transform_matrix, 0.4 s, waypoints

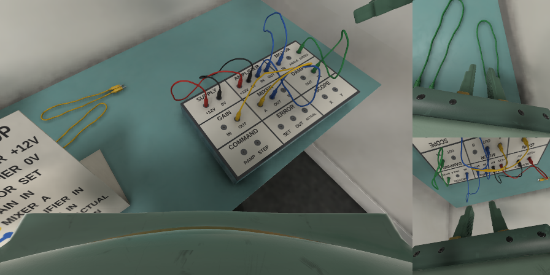R 482 -263 320, 50 34 -80, -57 82 -1, 30. L 351 698 88, -7 38 -92, 99 16 0, 22. Base. Head 0 66. Camera 178 0 500, 40 0 -91, 0 -100 0
right matrix: -0.652 -0.568 0.503 0.482 -0.456 0.823 0.339 -0.263 -0.606 -0.009 -0.795 0.320; gripper: 0.030
left matrix: -0.150 0.986 -0.067 0.351 0.910 0.164 0.380 0.698 0.386 -0.004 -0.922 0.088; gripper: 0.022
base: 0.000 0.000 0.000
head: 0.001 1.154

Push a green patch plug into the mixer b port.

right matrix: -0.651 -0.562 0.510 0.481 -0.444 0.827 0.344 -0.264 -0.615 -0.003 -0.788 0.320
left matrix: -0.142 0.988 -0.066 0.351 0.903 0.157 0.400 0.701 0.405 -0.003 -0.914 0.080
